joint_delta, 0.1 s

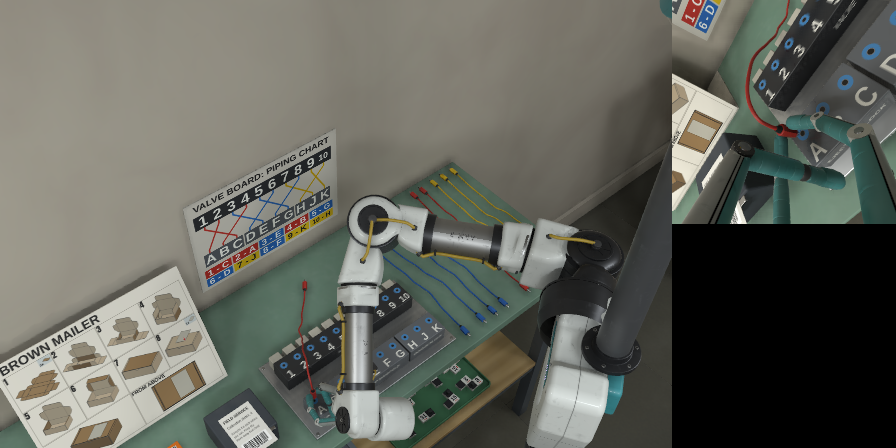R joints 94 1 -122 107 -129 97 142, 498 -25 87, 67 -36 -65, -59 28 -76, 38, tips 0 54 154, 12 3 200, -10 2 200. Torso joints 403. Base. Camera 153 752 1565, 23 -63 -74, -95 -32 -2

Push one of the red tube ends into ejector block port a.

R496500497497496497500485t500500500i492499497m508499497 B500500500
